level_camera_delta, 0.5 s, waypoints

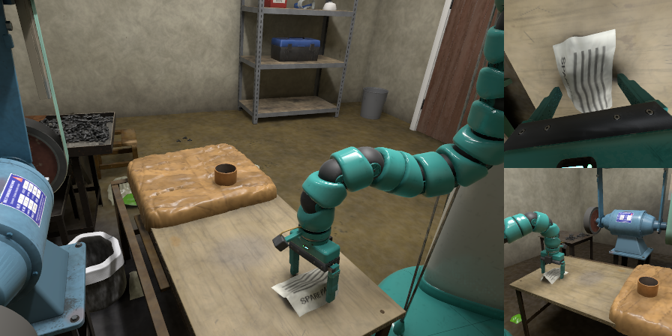R 166 577 559, 7 99 -9, -59 11 80, 104. Camera 598, 2 46 89, 100 -5 0

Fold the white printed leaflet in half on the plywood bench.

R499498500500500500450
